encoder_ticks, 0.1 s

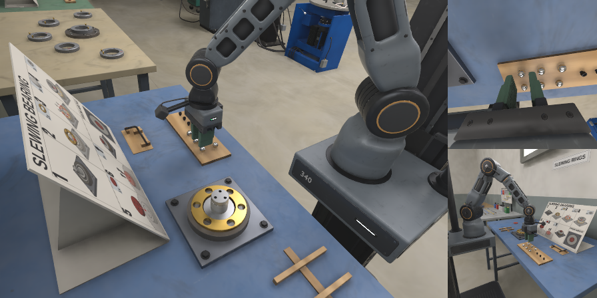R joints 42 25 117 0 38 -41, 358 -267 54, -1 0 -100, -1 -100 0, 26. Torso joints 505. Base. Camera 652 214 482, -47 -61 -63, -83 55 8
2523,2335,3380,2044,2479,1580,26,505,0,0,2048

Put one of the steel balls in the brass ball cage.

2524,2334,3384,2047,2473,1577,26,505,0,0,2048
